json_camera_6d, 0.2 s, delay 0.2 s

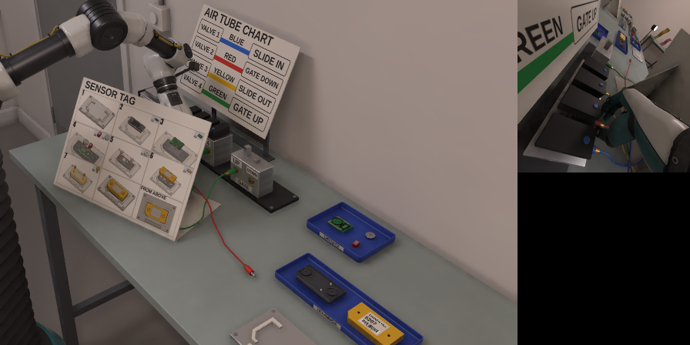R -218 -101 1855, -2 84 55, 52 48 -71, 15, tips 15 31 124, 24 61 125, 6 62 124, -10 41 61, -21 39 55. Base. Camera 1858, 4 -84 -54
{"arm": {"position": [-0.218, -0.101, 1.855], "rotation": [0.853, -0.271, 0.446, 0.521, 0.478, -0.707], "gripper": 0.015, "thumb": [0.015, 0.031, 0.124], "index": [0.024, 0.061, 0.125], "middle": [0.006, 0.062, 0.124], "ring": [-0.010, 0.041, 0.061], "little": [-0.021, 0.039, 0.055]}, "base": [0.000, 0.000, 0.000]}

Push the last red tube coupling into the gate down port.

{"arm": {"position": [-0.223, -0.134, 1.812], "rotation": [0.897, -0.231, 0.377, 0.442, 0.511, -0.737], "gripper": 0.028, "thumb": [0.015, 0.026, 0.124], "index": [0.024, 0.068, 0.125], "middle": [0.006, 0.067, 0.125], "ring": [-0.010, 0.040, 0.066], "little": [-0.021, 0.039, 0.059]}, "base": [0.000, 0.000, 0.000]}
